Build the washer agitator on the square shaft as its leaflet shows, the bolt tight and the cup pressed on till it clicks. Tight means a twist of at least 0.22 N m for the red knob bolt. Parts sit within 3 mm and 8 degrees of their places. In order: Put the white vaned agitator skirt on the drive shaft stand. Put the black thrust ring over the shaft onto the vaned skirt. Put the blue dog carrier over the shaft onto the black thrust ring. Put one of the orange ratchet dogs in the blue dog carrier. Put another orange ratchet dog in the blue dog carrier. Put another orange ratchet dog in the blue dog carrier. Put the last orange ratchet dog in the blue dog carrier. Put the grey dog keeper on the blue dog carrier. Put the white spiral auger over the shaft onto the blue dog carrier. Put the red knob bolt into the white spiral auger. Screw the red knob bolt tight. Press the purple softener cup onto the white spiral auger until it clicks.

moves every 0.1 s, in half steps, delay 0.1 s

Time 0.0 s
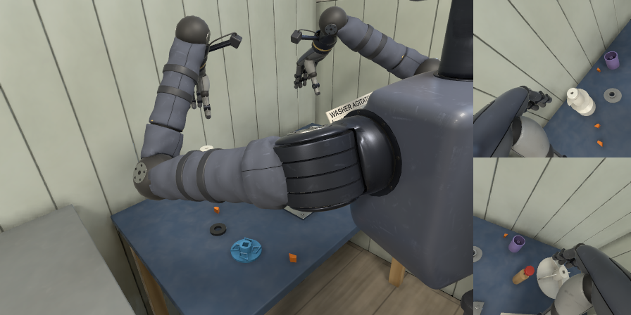C527 R550562490500600500465500594096t515488623i521606624m504606625r487607622l472604602e628555460 L470557445500600500535500406096t515512623i521394624m504394625r487393622l472396602e453570378

hold
R500496500 L500496500
R500486500e500486500 L500486500e500486500
R500474500e500474500 L500474500e500474500
R501462498e500462500 L501462498e500462500
R501452498e498456499 L501452498e501456503
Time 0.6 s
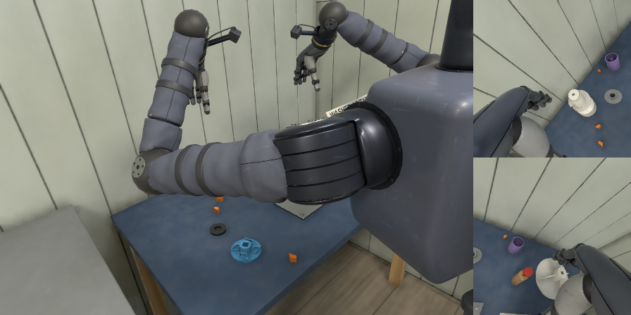C527 R550557490500600500465500594096t515488623i521606624m504606625r487607622l472604602e628550460 L470552445500600500535500406096t515512623i521394624m504394625r487393622l472396602e453565378

R500444500e497450501 L500444500e502448505
R500452500e498454499 L500452500e501452503
R500456500e500456500 L500456500e500456500
R500456500e500456500 L500456500e500456500
R500456500e500456500 L501456498e500456500
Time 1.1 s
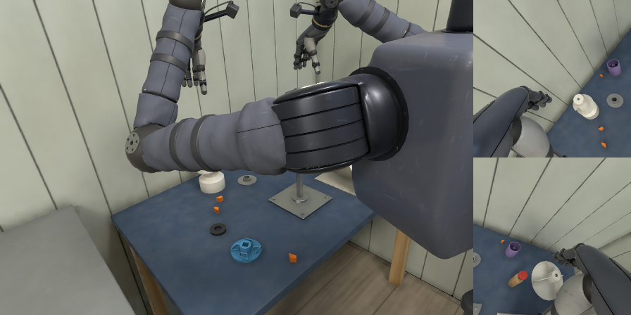C527 R550544490500600500465500594096t515488623i521606624m504606625r487607622l472604602e628537460 L470539445500600500535500406096t515512623i521394624m504394625r487393622l472396602e454552378

R501458498e500458500 L501458498e500458500
R501458498e500460500 L500458500e500458500
R500460500e502460501 L500460500e500458500
R500462500e502460501 L502462501e500460500
R502462501e500462500 L500462500e500462500
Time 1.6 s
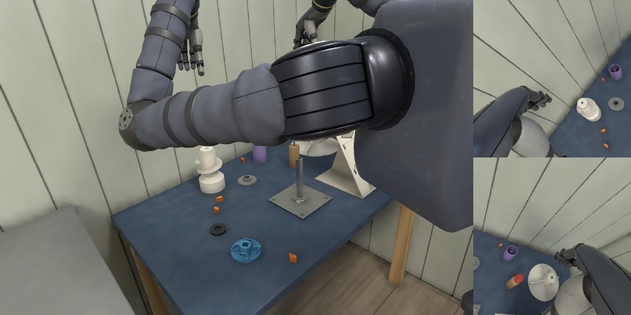C527 R550533490500600500465500594096t515488623i521606624m504606625r487607622l472604602e628526460 L470528445500600500535500406096t515512623i521394624m504394625r487393622l472396602e453541378

R500460500e500462500 L500460500e500460500
R500460500e500460500 L501460498e500460500
R500464500e502462501 L501464498e499464497
R500476500e504470500 L500476500e499472493
R501490498 L500488500
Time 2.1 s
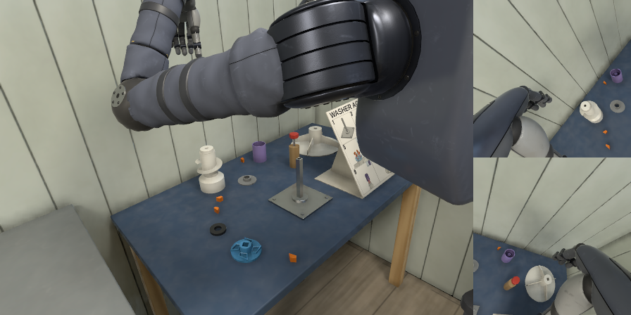C527 R550523490500600500465500594096t515488623i521606624m504606625r487607622l472604602e628516460 L470519445500600500535500406096t515512623i521394624m504394625r487393622l472396602e453531378

L500498500
R500500500
hold
hold
hold
B506500508
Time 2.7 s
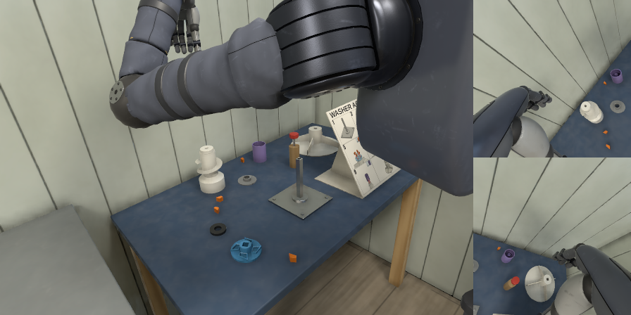C527 R550523490500600500465500594096t515488623i521606624m504606625r487607622l472604602e628516460 L470518445500600500535500406096t515512623i521394624m504394625r487393622l472396602e453531377

B517500523
R495502504 B529501541
L489506507 B539502555
R487506506 B547503564
B550503567
